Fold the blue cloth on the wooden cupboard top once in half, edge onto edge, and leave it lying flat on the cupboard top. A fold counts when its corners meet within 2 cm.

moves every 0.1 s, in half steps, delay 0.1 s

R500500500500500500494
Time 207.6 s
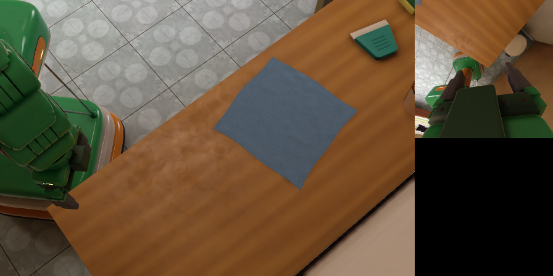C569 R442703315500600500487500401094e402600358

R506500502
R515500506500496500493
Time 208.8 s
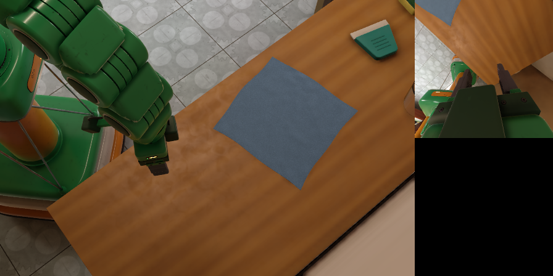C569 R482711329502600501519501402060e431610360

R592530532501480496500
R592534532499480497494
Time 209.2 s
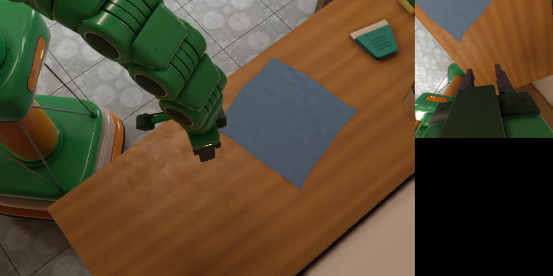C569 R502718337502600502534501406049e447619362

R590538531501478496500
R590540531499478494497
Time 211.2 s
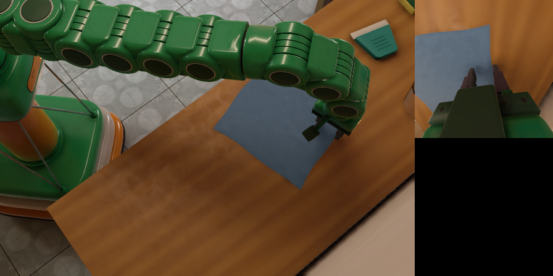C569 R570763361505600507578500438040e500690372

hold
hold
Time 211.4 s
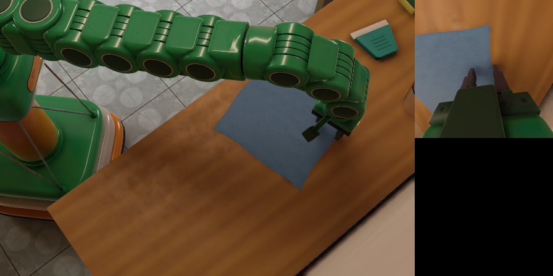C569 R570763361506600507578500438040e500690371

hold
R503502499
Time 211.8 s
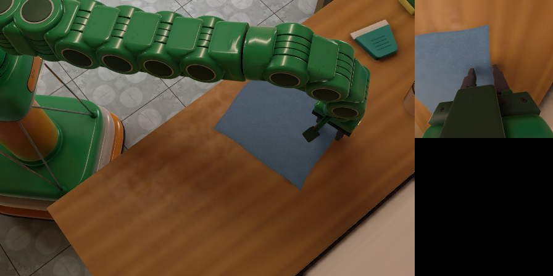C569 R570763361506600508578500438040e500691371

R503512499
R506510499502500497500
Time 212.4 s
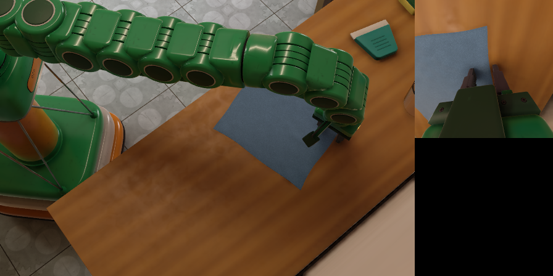C569 R571767361508599509578500438040e500693370

R500500500
hold
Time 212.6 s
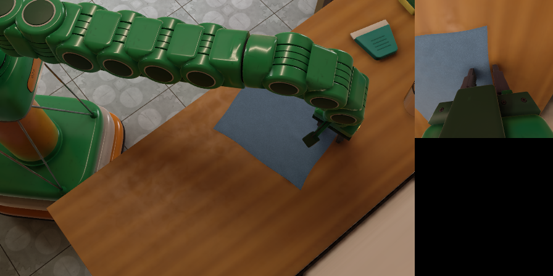C569 R571767361507599509578500438040e501694370

R500500500
hold
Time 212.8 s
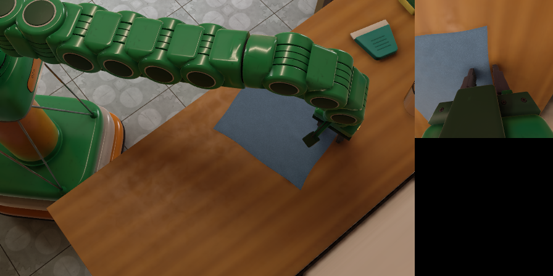C569 R571767361508599509578500438040e500693370

hold
hold
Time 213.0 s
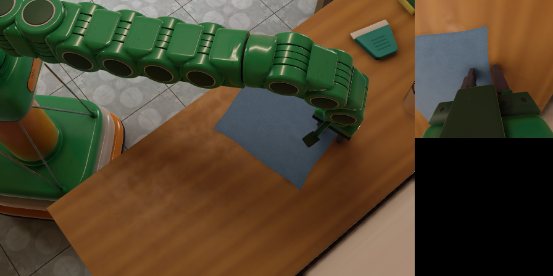C569 R571767361508599509578500438040e500693370

hold
R500502500
R500504500
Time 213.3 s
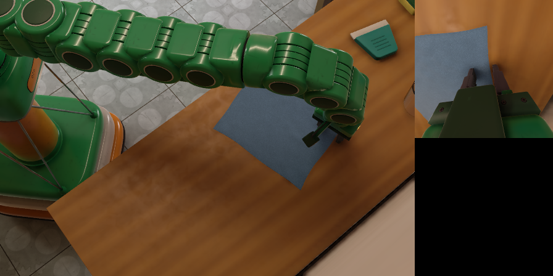C569 R571767361508599509578500438040e500693370

R497504501
R495506504500500500492
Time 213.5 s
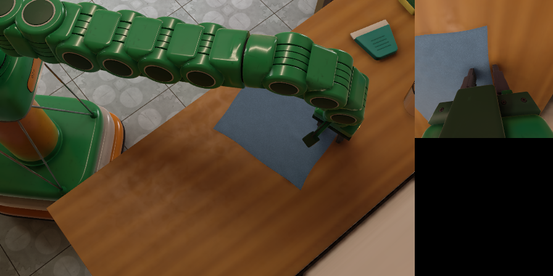C569 R571767361508599509578500438040e500693370

R494504505
R494504505500500500488
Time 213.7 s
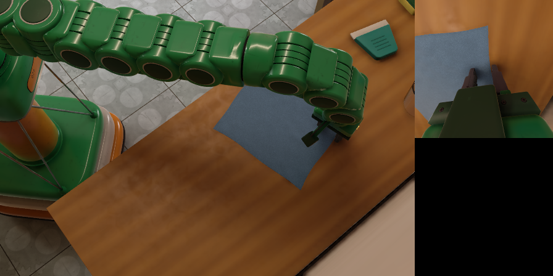C569 R570767361507599509578500438032e500691370

R495504504
R495504504500500500492
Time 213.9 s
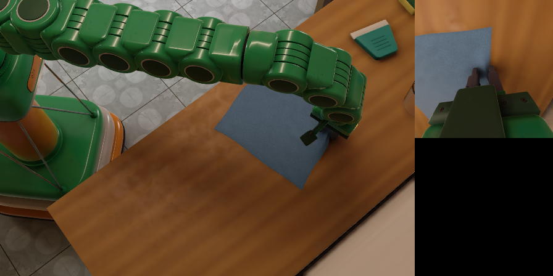C569 R570767362507599509578500438024e500689370

R495504504
R495502504500500500493
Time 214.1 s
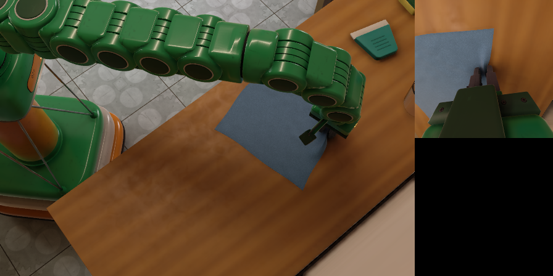C569 R569767362507599509578500438016e499688371

R494502505
R494504505500500500495
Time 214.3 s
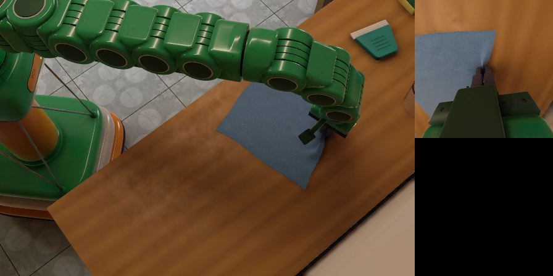C569 R569767362507599509578500438008e499686371

R495504504
R496504502
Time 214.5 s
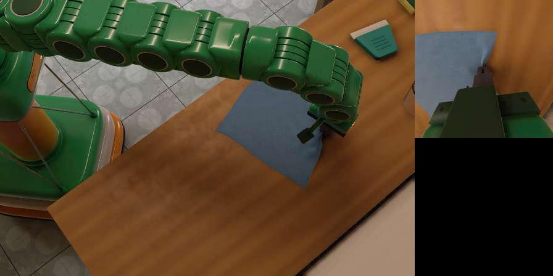C569 R568767363507599509578500438002e499685371

R498504503
hold
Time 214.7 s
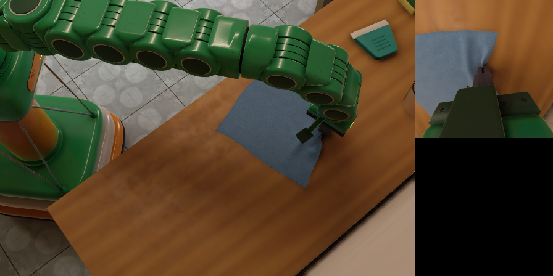C569 R568767363507599509578500438002e499684371

R499504502
hold
hold
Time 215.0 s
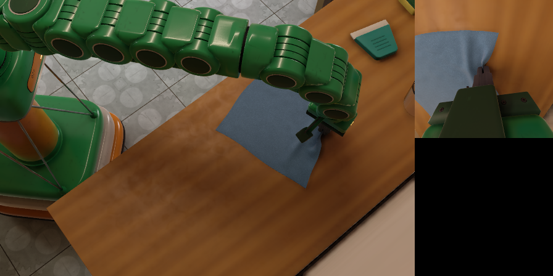C569 R568767363507599509578500438002e499684372

R502496501496500492500
R501492503490500486500
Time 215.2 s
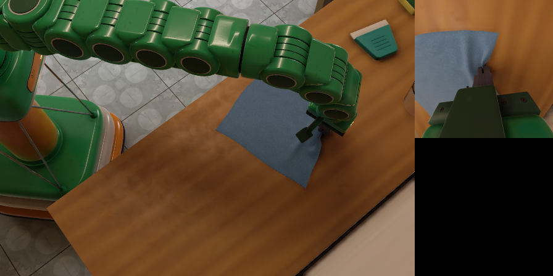C569 R568767363510599508578497438002e498682372

R497488501487500484500e473440515
R494486501485500480500e466442518
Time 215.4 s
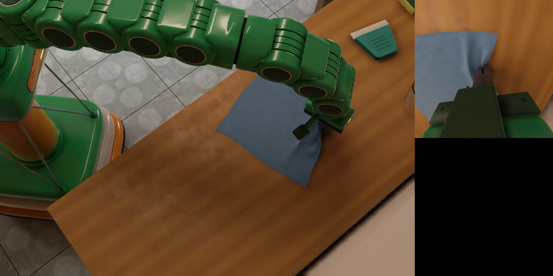C569 R568766363516599503578490438002e495676374

R494480505483500476500e458442529
R490480508479500474500e454448546
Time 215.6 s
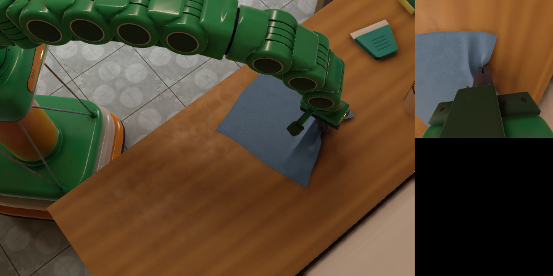C569 R568764364525597497577478439002e490669377

R483480510478502472500e451456561
R478482514476502471500e451466578
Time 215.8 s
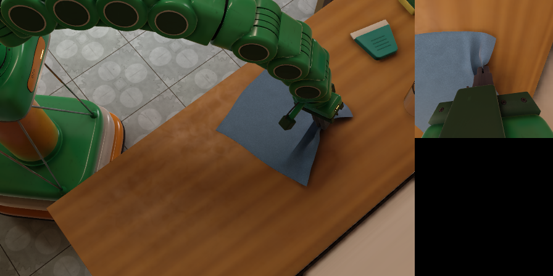C569 R566762365535593489573465441002e485664384

R473488518476500471500e453478589
R470494523475500473500
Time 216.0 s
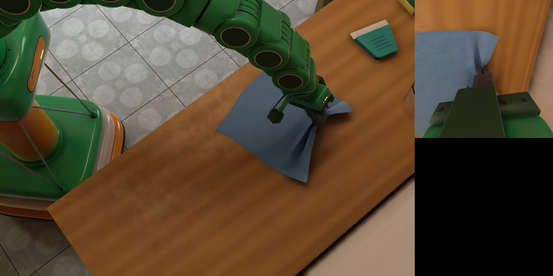C569 R563761367545587481568452445002e480661393

R467504526475500473500
R464512531478500472500
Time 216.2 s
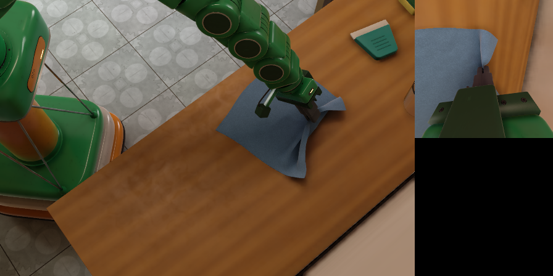C569 R559761370554580473563440450002e475662404

R463514533482502478500
R461512536484502481500
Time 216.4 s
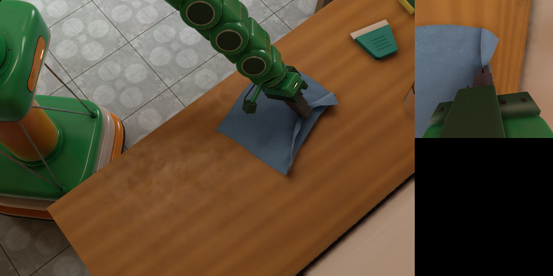C569 R555762373561572468557431454002e470667415

R457512538487500484500
R454506541489500488500
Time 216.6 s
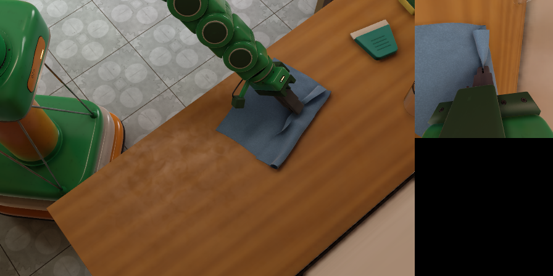C569 R550764377566566465552426458002e465672426

R454500541e468510575
R456500543e481486555
